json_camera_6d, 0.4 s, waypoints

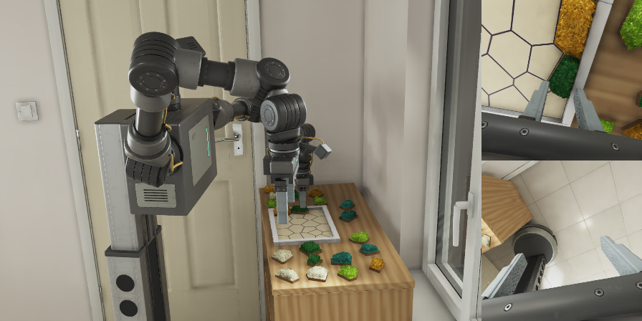R 99 100 1205, 5 95 30, -20 30 -93, 110. L 248 169 2243, 6 95 30, -1 -30 95, 38. Base. Camera 895, -5 -95 -30
{"right": {"position": [0.099, 0.100, 1.205], "rotation": [0.978, 0.009, -0.207, -0.200, 0.304, -0.931], "gripper": 0.110}, "left": {"position": [0.248, 0.169, 2.243], "rotation": [-0.998, 0.055, 0.011, -0.006, -0.300, 0.954], "gripper": 0.038}, "base": [0.000, 0.000, 0.000]}

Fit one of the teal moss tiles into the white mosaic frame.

{"right": {"position": [0.099, 0.101, 1.204], "rotation": [0.978, 0.009, -0.207, -0.200, 0.305, -0.931], "gripper": 0.110}, "left": {"position": [0.283, 0.137, 2.241], "rotation": [-0.997, 0.042, 0.059, 0.044, -0.302, 0.952], "gripper": 0.038}, "base": [0.000, 0.000, 0.000]}
